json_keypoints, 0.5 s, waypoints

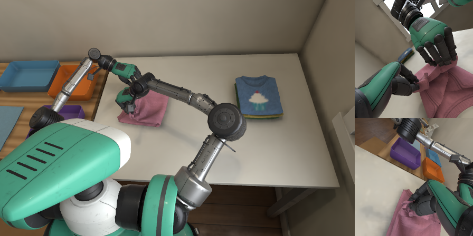R 511 32 865, 0 3 -100, 18 98 3, 0, tips 14 37 124, 21 51 126, 2 49 126, -12 47 122, -28 49 109. L 637 25 870, -6 -35 -94, 17 92 -35, 0, tips 15 -38 126, 22 -53 127, 4 -54 126, -12 -47 122, -28 -49 109. Base. Camera -1 -315 1642, 53 15 -84, 13 -99 -9
{"right": {"points": [511.0, 28.5, 985.3, 509.3, 22.0, 865.0, 512.9, 41.7, 865.6], "thumb": [14.3, 37.2, 124.4], "index": [21.1, 51.0, 125.9], "middle": [1.7, 48.8, 126.0], "ring": [-12.1, 46.9, 121.8], "little": [-28.0, 49.0, 109.2]}, "left": {"points": [643.9, 66.6, 982.0, 639.0, 34.3, 866.1, 635.5, 15.8, 873.2], "thumb": [15.5, -38.4, 125.5], "index": [21.7, -53.4, 126.6], "middle": [4.4, -53.7, 126.4], "ring": [-12.2, -47.4, 121.9], "little": [-27.7, -48.9, 109.3]}, "base": [0.0, 0.0, 0.000]}

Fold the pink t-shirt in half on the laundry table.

{"right": {"points": [512.7, 48.2, 960.4, 511.2, 43.7, 840.1, 515.4, 63.2, 841.0], "thumb": [19.2, 67.9, 110.4], "index": [19.2, 32.3, 117.4], "middle": [4.9, 37.9, 120.2], "ring": [-12.1, 47.6, 121.8], "little": [-27.9, 49.6, 109.1]}, "left": {"points": [650.4, 92.8, 955.4, 643.0, 54.5, 841.5, 638.8, 36.7, 849.5], "thumb": [19.0, -72.8, 109.1], "index": [18.7, -31.4, 117.2], "middle": [4.9, -42.4, 120.4], "ring": [-12.2, -47.2, 121.8], "little": [-27.9, -49.1, 109.2]}, "base": [0.0, 0.2, 0.000]}
